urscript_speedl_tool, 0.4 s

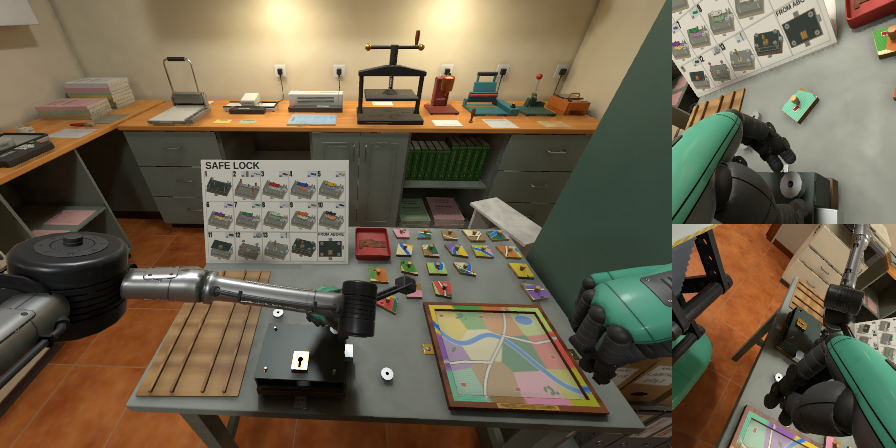R 289 314 155, 0 100 0, -100 0 9, 0, tips 15 59 118, 24 48 125, 5 40 120, -10 42 60, -21 41 54. L -4 517 340, 1 100 0, 45 0 -89, 34, tips 15 -22 124, 24 -72 126, 7 -71 125, -10 -40 66, -21 -39 59. Base. Head 6 34. Camera 1396, 0 60 80, 100 1 0

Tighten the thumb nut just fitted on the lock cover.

speedl(in_tool([0.000, 0.000, 0.000, 0.00, 0.00, 0.00]), a=5) # right
rq_move(255) # right
set_thumb([0.000, 0.000, 0.000]) # right
set_index([0.000, 0.000, 0.000]) # right
set_middle([0.000, 0.000, 0.000]) # right
set_ring([0.000, 0.000, 0.000]) # right
set_little([0.000, 0.000, 0.000]) # right
speedl(in_tool([0.000, 0.000, 0.000, 0.02, 0.00, -1.43]), a=5) # left
rq_move(171) # left
set_thumb([-0.001, -0.003, 0.000]) # left
set_index([0.000, 0.005, -0.002]) # left
set_middle([0.000, 0.000, 0.000]) # left
set_ring([0.000, 0.000, 0.000]) # left
set_little([0.000, 0.000, 0.000]) # left
set_base([0.000, 0.000, 0.000])
set_head([0.00, 0.00])
